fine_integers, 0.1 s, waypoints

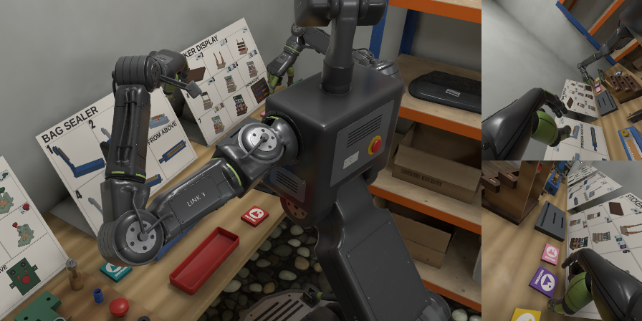R 528 -380 55, 0 0 -100, 5 100 0, 45, tips 15 6 124, 15 87 125, 6 43 74, -10 40 66, -21 39 59. L 280 236 394, 37 -31 -88, -40 80 -45, 22, tips 15 -28 124, 24 -65 126, 6 -65 125, -10 -40 66, -21 -39 60. Base. Camera -557 805 946, 59 -54 -60, -67 -74 0
52772,-38003,5474,828,31405,-52,4472,1482,566,12438,1517,8742,12532,634,4334,7396,-967,4027,6581,-2134,3928,5947,27967,23601,39445,-7018,26977,-5800,2206,1485,-2831,12424,2363,-6525,12575,633,-6549,12487,-997,-3972,6639,-2098,-3912,5958,0,0,0

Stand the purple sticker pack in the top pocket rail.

52678,-38003,2893,967,31337,21,4403,1444,644,12407,1488,8775,12498,634,4335,7406,-966,4027,6587,-2084,3923,5852,27936,23644,39439,-7017,26975,-5804,2270,1495,-2785,12479,2369,-6568,12588,632,-6550,12468,-999,-3971,6638,-2161,-3919,5903,-6,29,-6
